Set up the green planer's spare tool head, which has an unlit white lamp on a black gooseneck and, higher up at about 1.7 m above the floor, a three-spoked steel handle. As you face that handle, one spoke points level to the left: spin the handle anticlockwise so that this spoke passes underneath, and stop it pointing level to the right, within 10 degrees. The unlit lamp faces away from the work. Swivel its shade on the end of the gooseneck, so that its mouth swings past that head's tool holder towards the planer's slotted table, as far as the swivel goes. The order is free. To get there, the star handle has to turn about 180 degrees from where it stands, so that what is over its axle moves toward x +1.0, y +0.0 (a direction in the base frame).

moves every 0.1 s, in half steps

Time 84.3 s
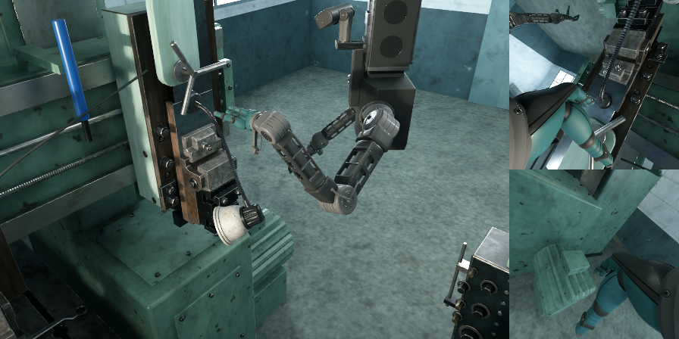C531 R559828779500600500400500506096t515488623i521606624m504606625r487607622e650719785 L476645571408480533479456413096t515512623i521399626m504394626r488393622e568711543

hold
hold
hold
hold
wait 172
done
